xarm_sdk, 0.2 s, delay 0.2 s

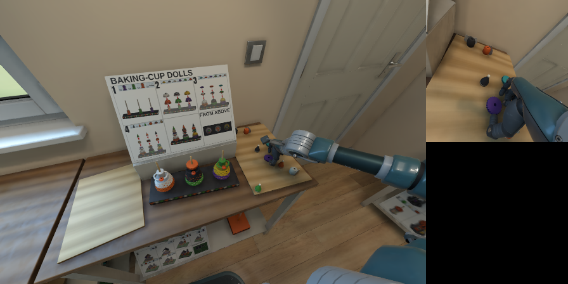R 483 -383 778, 5 9 -99, 90 -43 0, 29, tips 16 16 107, 16 77 108, 6 43 74, -10 40 66, -22 39 60. Base. Head -14 43. Camera 132 -26 1281, 71 -18 -68, -25 -97 0
arm.set_servo_cartesian([482.8, -382.6, 778.0, 179.9, -6.0, 64.4])
arm.set_gripper_position(256)
arm.move_thumb(16.1, 16.4, 106.7)
arm.move_index(15.9, 77.4, 107.9)
arm.move_middle(6.3, 43.3, 73.7)
arm.move_ring(-10.2, 40.3, 65.9)
arm.move_little(-21.7, 38.9, 59.8)
base.move(0.0, 0.0, 0.0)
head.move(-14.4, 43.1)

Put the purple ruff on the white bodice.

arm.set_servo_cartesian([482.6, -383.3, 774.5, 179.9, -6.0, 64.4])
arm.move_thumb(15.4, 15.7, 106.6)
arm.move_index(15.5, 77.5, 107.9)
arm.move_middle(6.3, 43.4, 73.3)
arm.move_ring(-10.3, 41.1, 65.1)
arm.move_little(-21.5, 39.0, 59.5)
base.move(0.0, -0.2, 0.0)
